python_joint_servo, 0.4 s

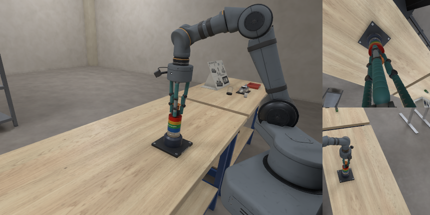R joints 35 -66 19 93 -23 80 83, 496 86 1032, 0 0 -100, -97 -25 0, 34. Torso joints 744. Base. Camera -79 516 1323, 79 -49 -36, -50 -86 7
arm.servo_j([0.617, -1.144, 0.326, 1.631, -0.405, 1.401, 1.446])
arm.gripper.move(0.034)
torso.move(0.744)
base.move(0.000, 0.000, 0.000)

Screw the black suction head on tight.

arm.servo_j([0.606, -1.129, 0.313, 1.649, -0.396, 1.387, 2.338])
arm.gripper.move(0.024)
